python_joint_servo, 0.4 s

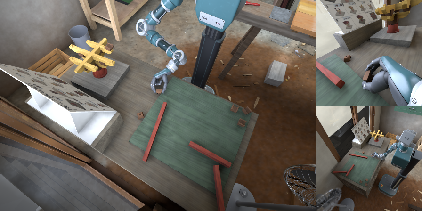R joints 25 38 -74 123 -27 -93 151, 482 -74 865, 66 37 -66, 49 -87 0, 30, tips 17 23 125, 24 68 126, 6 69 126, -10 40 66, -21 39 60. Torso joints 745. Base. Camera 928 241 1707, -38 -27 -88, -58 82 0
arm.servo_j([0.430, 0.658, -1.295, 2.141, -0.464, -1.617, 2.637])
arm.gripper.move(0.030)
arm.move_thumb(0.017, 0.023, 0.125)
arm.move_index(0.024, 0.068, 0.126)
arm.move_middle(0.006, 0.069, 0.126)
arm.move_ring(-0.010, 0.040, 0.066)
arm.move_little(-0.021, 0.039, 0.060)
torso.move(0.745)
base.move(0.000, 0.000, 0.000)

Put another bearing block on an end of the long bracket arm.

arm.servo_j([0.430, 0.656, -1.296, 2.142, -0.464, -1.619, 2.636])
arm.gripper.move(0.014)
arm.move_thumb(0.016, 0.034, 0.122)
arm.move_index(0.023, 0.063, 0.125)
arm.move_middle(0.006, 0.065, 0.124)
arm.move_ring(-0.010, 0.040, 0.063)
arm.move_little(-0.021, 0.039, 0.057)
